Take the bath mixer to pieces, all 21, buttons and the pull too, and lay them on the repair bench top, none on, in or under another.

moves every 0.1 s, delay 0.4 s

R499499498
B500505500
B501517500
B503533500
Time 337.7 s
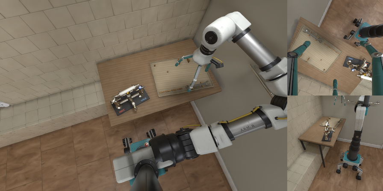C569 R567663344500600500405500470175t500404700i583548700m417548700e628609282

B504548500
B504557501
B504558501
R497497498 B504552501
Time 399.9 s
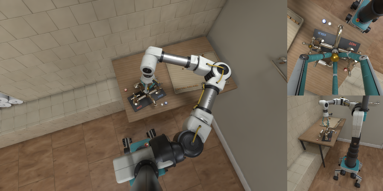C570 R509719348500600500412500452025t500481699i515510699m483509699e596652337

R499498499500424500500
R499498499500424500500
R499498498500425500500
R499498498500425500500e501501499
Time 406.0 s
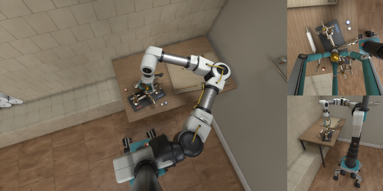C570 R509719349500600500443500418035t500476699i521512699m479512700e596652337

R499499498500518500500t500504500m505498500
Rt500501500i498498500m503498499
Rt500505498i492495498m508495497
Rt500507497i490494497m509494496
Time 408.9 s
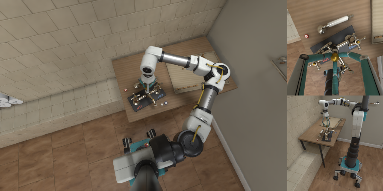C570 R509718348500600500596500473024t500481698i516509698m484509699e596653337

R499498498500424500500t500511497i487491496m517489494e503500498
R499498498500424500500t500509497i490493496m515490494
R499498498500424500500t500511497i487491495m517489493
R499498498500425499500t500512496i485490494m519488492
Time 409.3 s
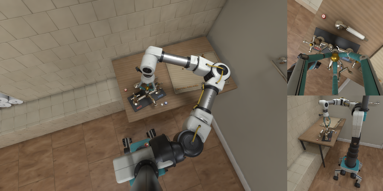C570 R509718348500600500583500556024t500482698i516510698m484509699e596653337

R499498498500425499500t500513496i484489494m520487492
R499498498500425499500e503501499
R499498498500424500500
R499498498500428500500t500510497i489492495m516490494
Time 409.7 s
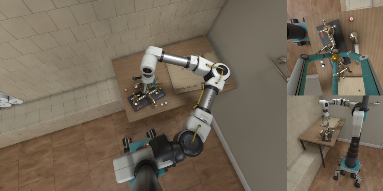C570 R509719349500600500511500599024t500482698i516510698m484510699e596654337

R499498499500448500500t500503499i496497499m505497498
Rt500499500i501500500m500501500
Rt500499500i502501500m499501500
Rt500499500i502501500m499501500
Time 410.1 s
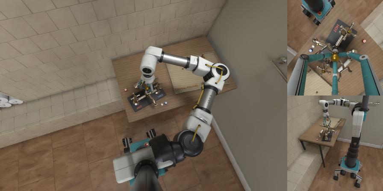C570 R509718348500600500432500573024t500482698i516509698m483509699e596654337

Rt500499500i502501500m499501500
Ri501500500
hold
hold
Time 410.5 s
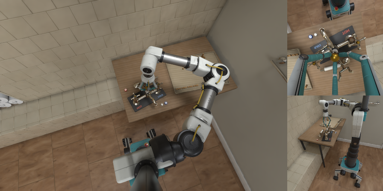C569 R509718349500600500411500545028t500479699i517511698m481510700e596654337

R500499498500523500500
R500499498500548500500e503496498
R500499498500567500500
R499498499500573500500t500499501i501501501m498501500
R499498499500575500500t500498501i502501501
R499499499500576500500
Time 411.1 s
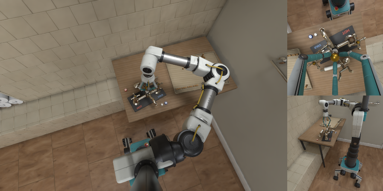C569 R509718349500600500417500555031t500478699i518511698m481511700e596654337

R499499499500576500500t500498500
R499499498501575500500t500499500e502498499
R499499498501575500500
R499499498501575500500
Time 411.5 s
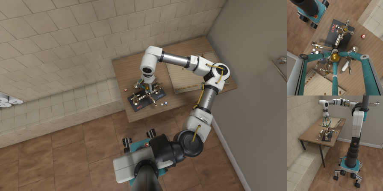C569 R509718349500600500485500599034t500477699i520512699m479512700e596654338

R500499498500576501500
R500499499500576501500e504499497
R500499499500576500500
R499499499500575500500
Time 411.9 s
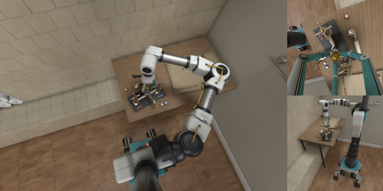C569 R509718348500600500565500576035t500476699i520512699m479512700e596653338

R499499499501575500500
R499499499501575500500e501498499
R500499498500575500500
R499499498500575500500
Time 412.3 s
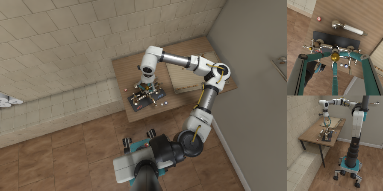C569 R509718349500600500600500499035t500476699i520512699m479512700e596653338

R499498499500576500500
R499498499500576500500e501499499
R499498499500576500500
R499499499500575500500
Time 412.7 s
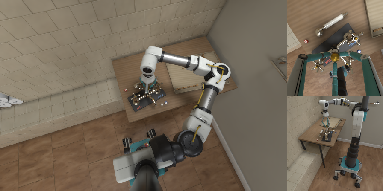C569 R509718349500600500564500423035t500476699i520512699m479512700e596652337

R499499499501575500500
R499499499500575500500e501499499
R499499498500576500500
R499499498500572500500t500503500i498499500m503499500
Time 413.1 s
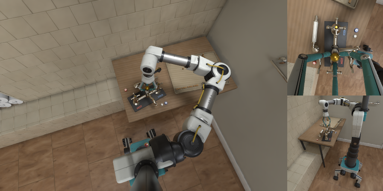C569 R509718349500600500483500402035t500476699i520512699m479512700e596652337

R499499498500552500500t500505500i496498500m505498500
Rt500505500m504497500
Rt500501500i500501500m500499500
Rt500506498i493497498m507495497
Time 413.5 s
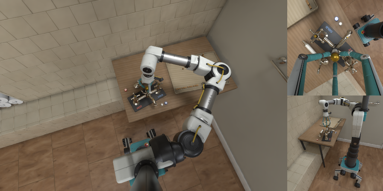C569 R509718348500600500414500449035t500476699i521511699m479512700e596651337

Rt500512496i485492495m515491494
Rt500514495i484490494m517490493
Rm517490494
Ri485491494
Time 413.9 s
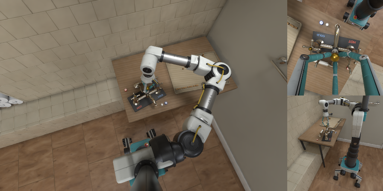C570 R509718348500600500402500481028t500479700i518510699m482510700e596651337

Rt500513496
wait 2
R499498499500476500500t500514496i484490494m517490494e503497498
R499498499500452500500m518490493
R499498499500433500500i483490493
R499498499500427500500t500514495
R499498499501425499500
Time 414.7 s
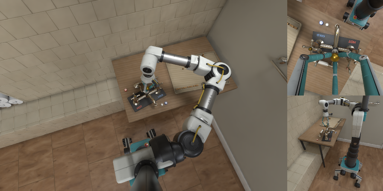C570 R509718348500600500403500477024t500481699i516509699m483509699e596651337

R499498499501425500500t500515495i482489493m519490493e501502499
R499498498501424500500t500509498i489492496m513493496
R499498498500424500500t500510497i487491495m514493495
R499498498500424500500t500512496i485490494m516491494e503500498
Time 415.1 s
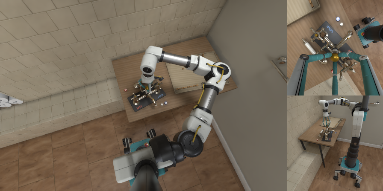C570 R509718349500600500448500414024t500481698i516510699m484509699e596652337

R498498499500425499500t500514495i483489493m518490493
R498498498500425499500t500515495i482489492m519490493
R498498498500425500500
R499498498500424500500i481488492m519489493
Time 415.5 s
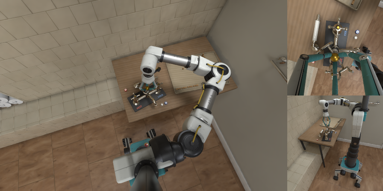C570 R509718348500600500532500405025t500481699i516509699m484509699e596652337

R499498498500424500500e504501498
R499498498500424500500
R499498498500425500500
R499498498500425500500
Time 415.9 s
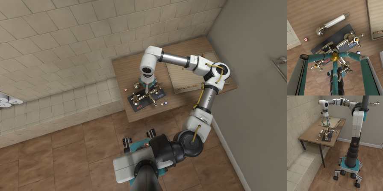C570 R508718349500600500593500462024t500482698i516509699m484510699e595653337

R499498498500425500500e503501498
R499498498500424499500
R499498498500424499500
R499498498500424500500
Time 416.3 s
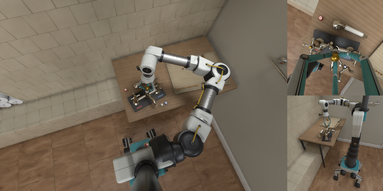C570 R508718348500600500589500546024t500482698i516510698m484510699e596653337

R499498498499424500500e504501498
R500498499499425500500
R499497499500425499500
R499497499500425499500
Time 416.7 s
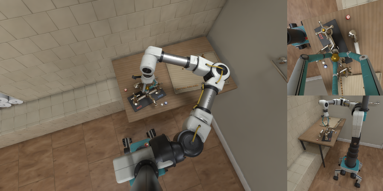C570 R508718348500600500522499598024t500482698i516509698m484510699e596653337

R499496499500428500500
R499497499500448500500e503499498
hold
hold
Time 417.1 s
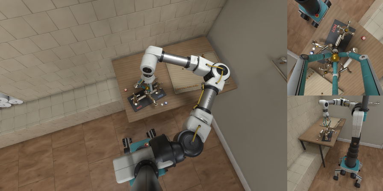C570 R509717348500600500440500580024t500482698i516509698m484510699e596653337

hold
Rt500513496i481489492
R500499498500500500500
R500496498
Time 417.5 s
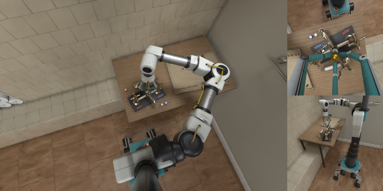C569 R509717349500600500411500545024t500482698i516509698m484510699e596653338

R500492498
R499483499t500511497i484491494m516490494
R499474499t500508498i487493495m513492495
R498462499500502500500
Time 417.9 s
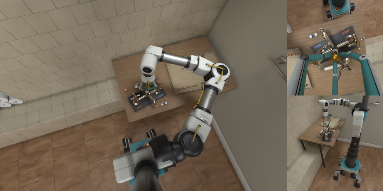C570 R509717349500600500411500545024t500482698i516509698m484509699e596653337

R497452500500507499500t500510497i485491494m515491494
R490453504500518500500t500512496i483490493m518490493
R478463512500534500500t500514496i481489493m520489493
R464482519500547500500e468486514
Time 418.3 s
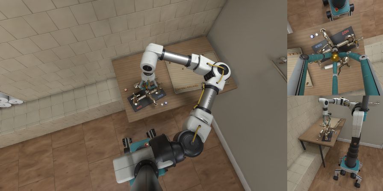C570 R509710349500600500411500546025t500481699i516509698m483509699e596651338

R453501526500555500500
R448517529500557500500
R447528530501555500500
R450535529501552500500
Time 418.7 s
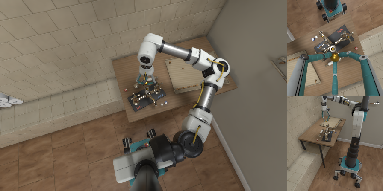C569 R503698352500600500429500571024t500481699i516509698m484509699e588645341

R452540528501549500500
R455545526501546500500
R458548524502543501500
R461552522502541501500
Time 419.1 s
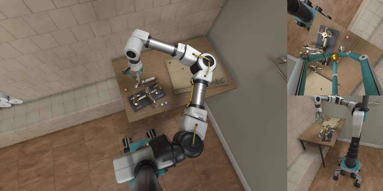C570 R486705362501600499485501599024t500481699i516509698m484509699e572645346

R464554520502539501500
R468558518501537501500
R472560516501534500500
R478562513501530500500
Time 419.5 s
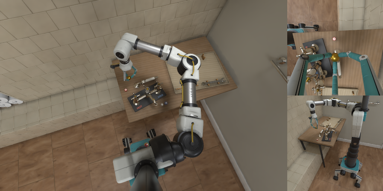C570 R472721370501600499536501593024t500481699i516509698m484509699e558652349

R483561510502526500500
R488555506502521501500
R493546502501515501500
R497534500501510501500
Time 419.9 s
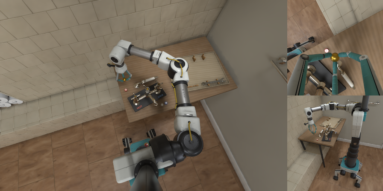C570 R462741376501600499570500571024t500481699i516509698m484509699e546662349

R498523499
R499513499
hold
Ri482488492m520489492
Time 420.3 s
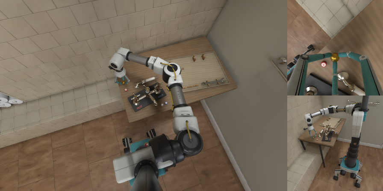C570 R459758378500600499583500555024t500481699i516509698m484509699e542671348

R500499499
hold
hold
hold
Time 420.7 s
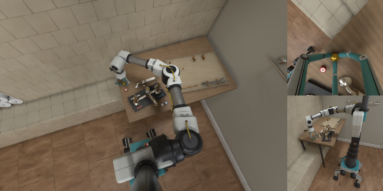C570 R459761378500600500584500554024t500481699i516509698m484509699e542673347

Rt500510497i486492495m515492495
Rt500503499i495497498m505497498
Rt500499500i501500500m499500500
Rt500499500i501500500m499501500
Rt500499500i501501500m499501500
Rt500498500i502501500m498501500
Rt500497500i503502500m497501500
Ri502501500m497502500
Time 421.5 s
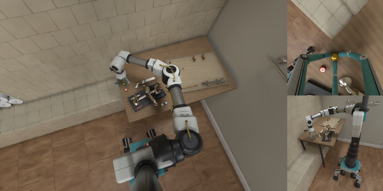C570 R459761378500600500584500554028t500479699i518509698m482510699e542673347

Rt500498500i502501500
Ri502501500m498501500
Rt500499501i502502501
Rt500499501
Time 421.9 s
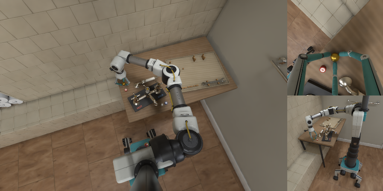C570 R459761378500600500584500554035t500476699i520511698m479512699e542673347

R500497499
R500491499
R500480499t500497500i502501500m498502500
R499462499t500492500i507504500m493505500
R500446498500499500500t500487500i511506500m489507500
R502433497500498500500i509505500e507465505
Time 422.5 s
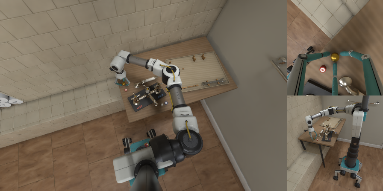C570 R459761378500600500584500554039t500474700i523513699m477513699e542672347

R506429495500497500500
R511428492500496500500
R517430489500495499500
R525433485500493499500
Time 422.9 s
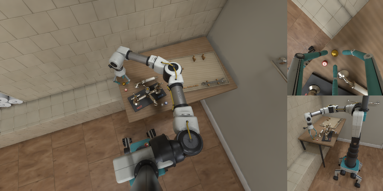C570 R460746378500600500584500555062t500462700i532519699m468519699e544665349

R533438481499492499500
R542446477499491499500
R548453473499490500500
R554462470499489499500
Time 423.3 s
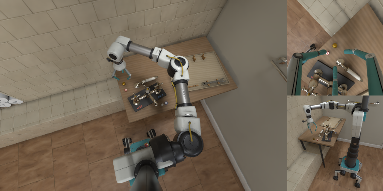C570 R465722375500600501581500559065t500461700i534519699m466520699e550652349

R557471468499488499500
R560480466499488499500
R561488466499487499500
R558494468499487499500
